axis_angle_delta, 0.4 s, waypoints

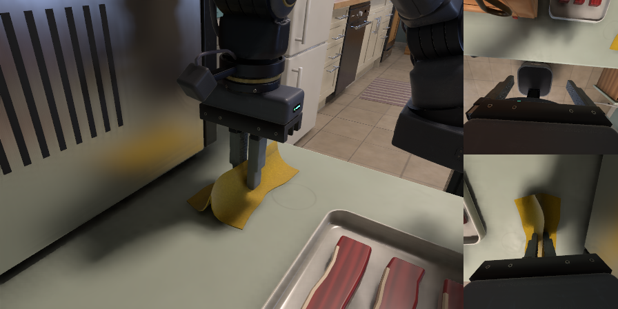R 591 -337 894, 0 0 -100, 2 -100 0, 11. L 444 -45 1054, 0 0 -100, 0 -100 0, 110. Camera 902 -153 1130, -72 -48 -49, -57 82 2

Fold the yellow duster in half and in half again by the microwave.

right position: 0.0 0.0 0.3; rotation: 0.58 -0.77 0.26 0.3; gripper: 0.6
left position: 0.0 0.0 0.0; rotation: -0.65 -0.76 0.00 0.1
